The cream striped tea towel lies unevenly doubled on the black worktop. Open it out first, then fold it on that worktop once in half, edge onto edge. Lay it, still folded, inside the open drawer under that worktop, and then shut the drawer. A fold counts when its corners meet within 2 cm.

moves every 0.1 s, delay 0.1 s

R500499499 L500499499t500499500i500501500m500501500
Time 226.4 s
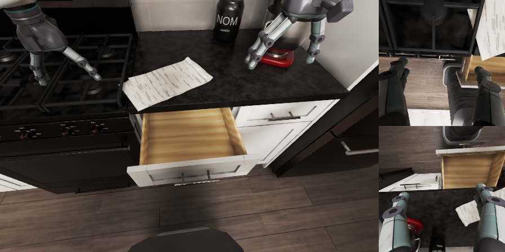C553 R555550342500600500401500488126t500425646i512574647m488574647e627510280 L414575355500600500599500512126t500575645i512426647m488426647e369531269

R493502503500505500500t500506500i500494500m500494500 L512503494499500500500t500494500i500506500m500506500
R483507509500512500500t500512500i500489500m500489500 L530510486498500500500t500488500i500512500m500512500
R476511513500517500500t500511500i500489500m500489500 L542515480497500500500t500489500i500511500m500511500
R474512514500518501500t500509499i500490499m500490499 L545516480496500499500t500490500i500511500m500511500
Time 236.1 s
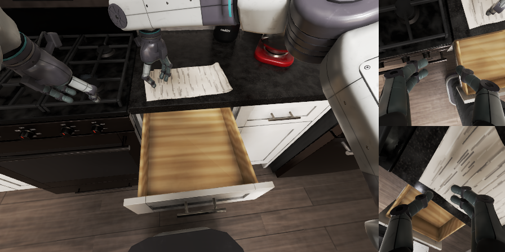C553 R474593376501600501562498579034t500474646i512525646m488525646e546516312 L431574334505594533599500486055t500537646i512465647m488465647e361521244

hold
hold
L501499499
hold
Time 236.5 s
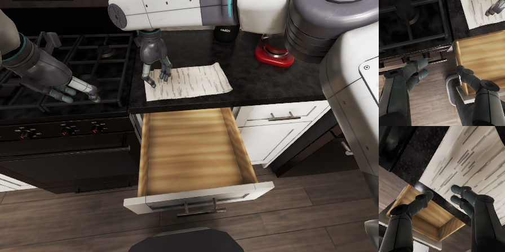C553 R474593376501600501562498579034t500474646i512525646m488525646e546516312 L431574334505594534599500486055t500537646i512465647m488465647e361521244

hold
L502498499
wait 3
R502512499
R503524499
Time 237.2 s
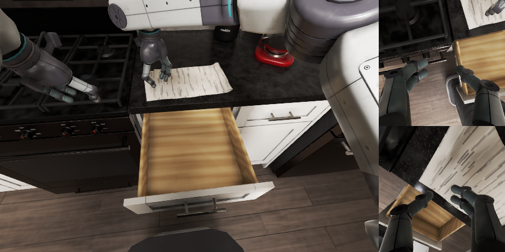C553 R474593376501600501562498579034t500474646i512525646m488525646e546516312 L431574334505594534599500486055t500537646i512465647m488465647e361521244

R504525498
R503518499
R502513499
R501511498
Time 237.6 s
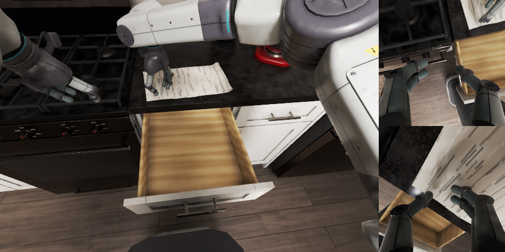C553 R475604376501600501562498579034t500474646i512525646m488525646e547521314 L431574334505594534599500486055t500537646i512465647m488465647e361521244

R501505498
R501501499
Rt500499500
hold
Rt500503500i500498500m500498500
Rt500505500i500496500m500496500
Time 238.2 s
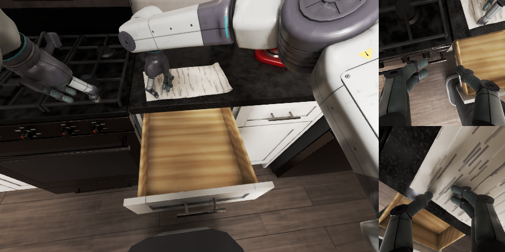C553 R475605376501600501562498579034t500474645i512525646m488525646e547522315 L431574334505594534599500486055t500537646i512465647m488465647e361521244

hold
Rt500505500i500496500m500496500
Rt500505500i500496500m500496500
Rt500505500i500496500m500496500
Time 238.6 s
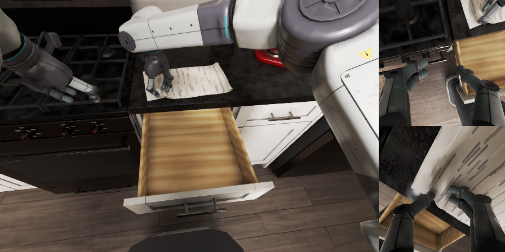C553 R475605376501600501562498579025t500479645i512521646m488521646e547522315 L431574334505594534599500486055t500537646i512465647m488465647e361521244

Rt500505500i500496500m500496500
Rt500505500i500496500m500496500
Rt500505500i500496500m500496500
Rt500505500i500496500m500496500
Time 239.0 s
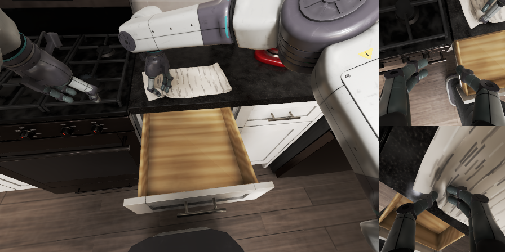C553 R475605376501600501562498579015t500485646i512517646m488518646e547522315 L431574334505594534599500486055t500537646i512465647m488465647e361521244

Rt500505500i500495500m500496500
Rt500505500i500495500m500495500
Rt500506500i500495500
Rt500506500i500495500m500495500
Rt500507499i500495500m500495500
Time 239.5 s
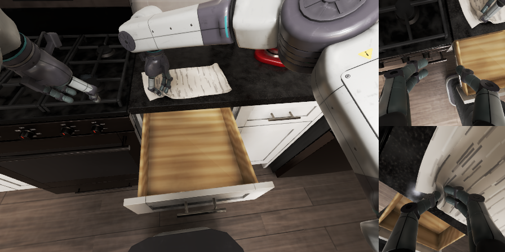C553 R475605376501600501562498579006t500490646i512512647m488514647e547522315 L431574334505594534599500486055t500537646i512465647m488465647e361521244

Rt500507499i500495500m500494500
Rt500502499i500494500m500494500
Ri500493499m500498499
Ri500492499
R501501498t500505498i500497499m500496499
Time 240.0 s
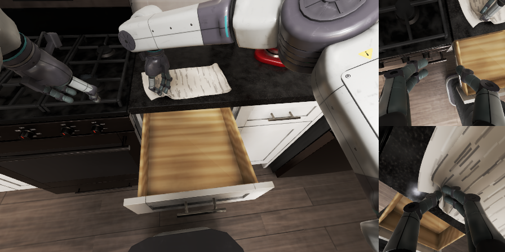C553 R475605376501600501562498579001t500491647i512507648m488512648e547522315 L431574334505594534599500486055t500537646i512465647m488465647e361521244

Rt500516492i500489494m500487495
Rt500527484i500481489m500479490
Rt500534478i500475485m500473486
Rt500532479m500475487
hold
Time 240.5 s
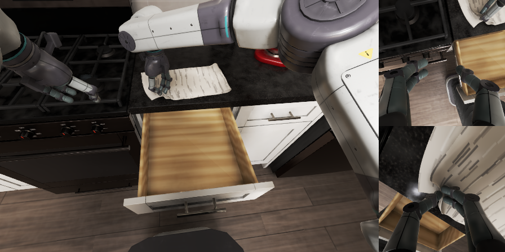C553 R475605376501600501562498579000t500493646i512506647m488510646e547522315 L431574334505594534599500486055t500537646i512465647m488465647e361521244

hold
R503489499e497496498
R504479499
R504475499
R504477499
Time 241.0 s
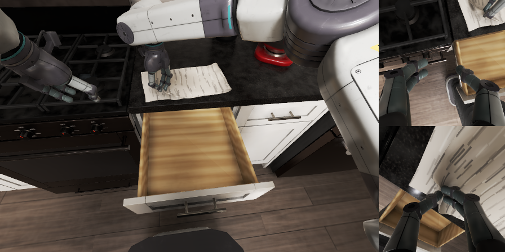C553 R476599375501600501562498579000t500493646i512506647m488510646e548518313 L431574333505594534599500486055t500537646i512465647m488465647e361521244

R503486499
hold
R501498499
hold
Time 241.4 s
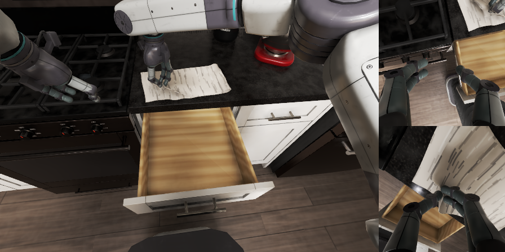C553 R476595376501600501562498579000t500493646i512506647m488510646e548517313 L431574333505594534599500486055t500537646i512465647m488465647e361521244

hold
hold
R513480505507499501500
R524461512513497501500e525471490
R528453514516497502500e528466486
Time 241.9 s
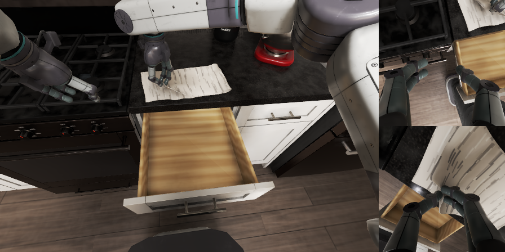C554 R478592377501600505561495579000t500493646i512506647m488510646e551514312 L431574333505594534599500486055t500537646i512465647m488465647e361521244

R528455513516497502500e527470485
R528455514516497501500 L501500499
R529456515515497501500
R532458513514496501500
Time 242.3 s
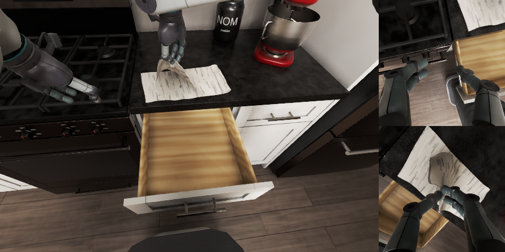C553 R490573384498596529558478579000t500493646i512506647m488509646e564500305 L431574334505594534599500486055t500537646i512465647m488465647e361521244

R536460511512496500500e536492490
R540461510510496499500e538497491
R542464509508496499500e537503494 L504499501
R543465509508496499500e538506494 L516504516498500501500
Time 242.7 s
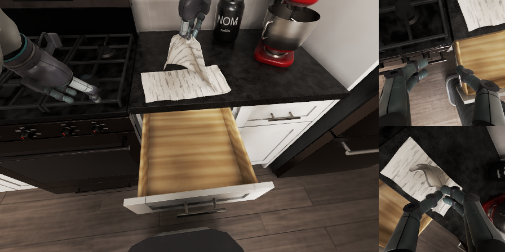C553 R507554391495588547552462576000t500493646i512506647m488509646e585495299 L431575334505594534599500486055t500537646i512465647m488465647e361521245

R543467509508496498500e534506492 L529509531496500502500
R545467510507496498500e534510493 L536512539495500502500
R544468509507497498500e531511493 L537512539496500502500
R542467507507497498500e527507490 L537511538496500502500
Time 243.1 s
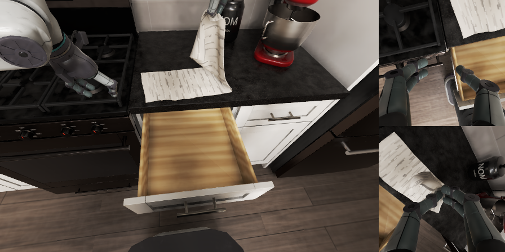C553 R522541395494583555547454575000t500493646i512506647m488509646e596497296 L441578345503596529599501486055t500537646i512465647m488465647e371514260

R537470505506496499500e521504490 L535510536497500502500
R530474504505497499500 L534510537497499501500
R522481503504498499500e511507498 L535512538496499501500
R511491502e505507502 L533516537496500502500
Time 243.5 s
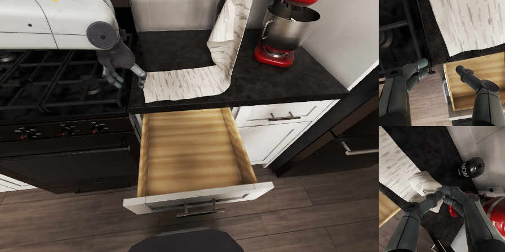C553 R539529398492578562543446573000t500494646i512506647m488509646e607499290 L456584362500597523599503487055t500537646i512465647m488465647e389511280

R504496500501500499500 L532521534497500502500
R500499499 L524526523
L517530514e523518518
L509526506e514514511
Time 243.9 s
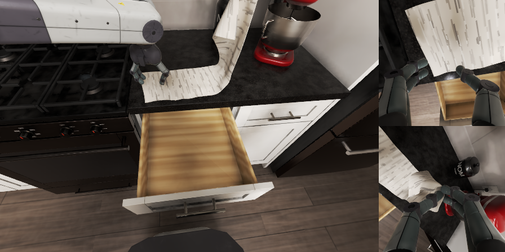C553 R542527399493577563541445572000t500494646i512506647m488509646e609501289 L469593376498599517599505487055t500537646i512465647m488465647e407518294

L504519502e508511507
L501517500
L500512500
L499508499
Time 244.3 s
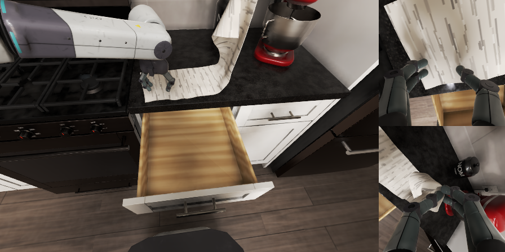C553 R542526398493577564541444572000t500494646i512506647m488509646e609500290 L473603378498598518599505487055t500537646i512465647m488465647e411522297

L499502498
hold
Lt500501500
hold
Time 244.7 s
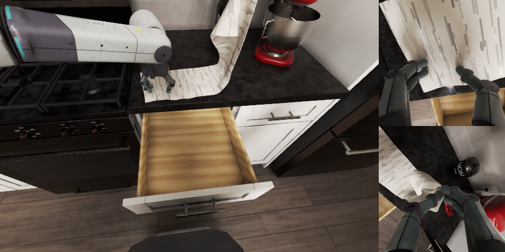C553 R542527399493577564541444572000t500494646i512506647m488509646e609501290 L473605378498598518599504487054t500536645i512465647m488465647e411523297

hold
R498498499
R497497499
hold
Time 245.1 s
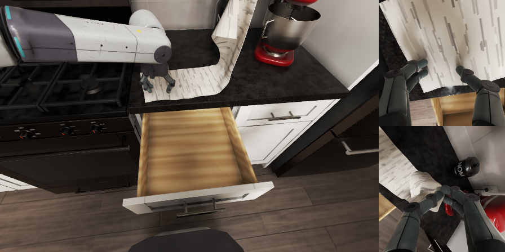C553 R541527399493577564541444572000t500494646i512506647m488509646e608501290 L473605378498598518599504487054t500536645i512465647m488465647e411523297

hold
R499499498 Lt500501501m500499500
hold
hold
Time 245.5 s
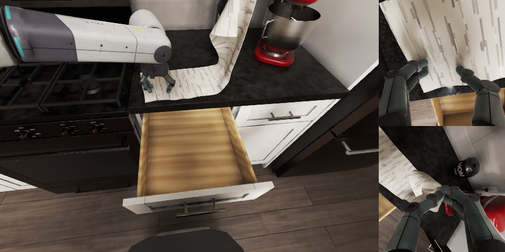C553 R541526399493577564541444572000t500494646i512506647m488509646e608500290 L473605378498598518599504487054t500536645i512465647m488465647e411523297

hold
Lt500502500
hold
hold
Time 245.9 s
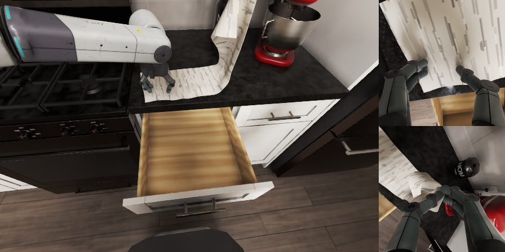C553 R541527399493577564541444572000t500494646i512506647m488509646e608500290 L473605378499598518599504487055t500536646i512465647m488464647e411523297

hold
hold
hold
hold
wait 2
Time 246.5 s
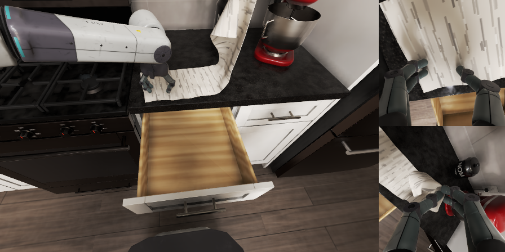C553 R541527399493577564541444572000t500494646i512506647m488509646e608500290 L473605378498598518599504487055t500537645i512465647m488464647e411523297

R522505501502501499500 Lt500501501
R544512503503501498500
R555515504503501497500e531526494 Lt500501501
R553514504502501496500
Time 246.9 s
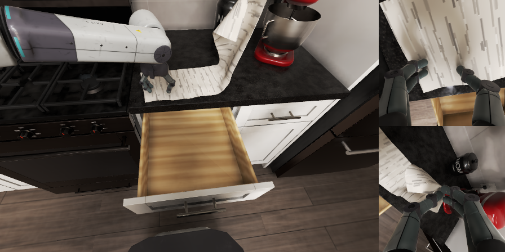C553 R551529400495576565541442570000t500494646i512506647m488509646e615504288 L473605378499598518599504487056t500537646i512465647m488464647e411523297

R553515504502502496500
R552516503503502496500
R551516503503502496500e521520487
R549518503503501497500e519522489
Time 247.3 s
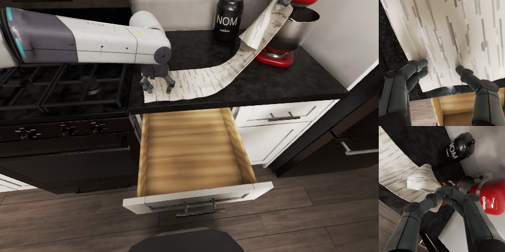C553 R574537402500573568539437567000t500494646i512506647m488508646e627515284 L473605379499598518599504487055t500536646i512465647m488464647e411523298

R543522503504501498500e518527491 Lt500502500
R537527503504501498500
R531532502504501498500
R527534501505500499500
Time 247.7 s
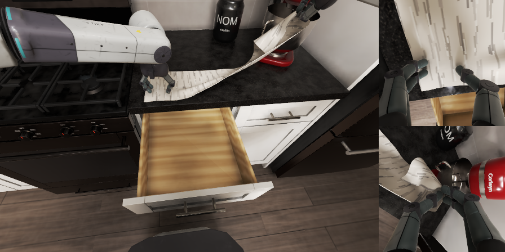C553 R593547404504570572538433564000t500494646i512506647m488508646e635526278 L473605379499598518599504487055t500536646i512465647m488464647e410523298

R523536497504501501500
R521535493502502502500 Lt500502500m500501500
R517531490498505505500
R516529488493509508500e502504496
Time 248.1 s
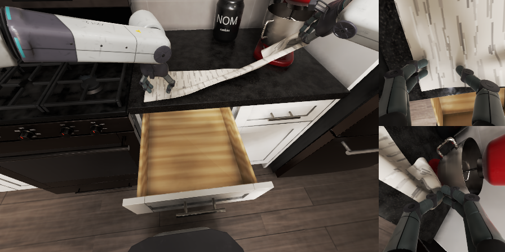C553 R604563403504566575540430560000t500494646i512506647m488508646e641536272 L472605378498598518599504487055t500536645i512465647m488464647e410523297

R513527486490511510500e501502499
R513527484490511510500e502507499
R512528483490510510500 Lt500502501
R511526483490510510500
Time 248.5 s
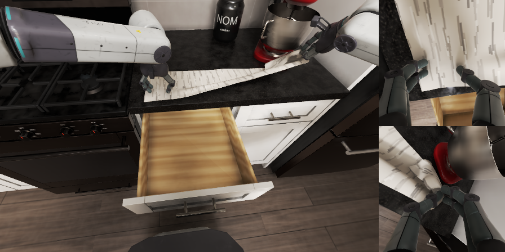C553 R611576398505575565557444560000t500494646i512506647m488508646e643539269 L472605378498598518599504487055t500537645i512465647m488465647e411523297

R509521485489511508500
R506517488488512507500
R504515491488513506500
R504515492488514506500 Lm500499500
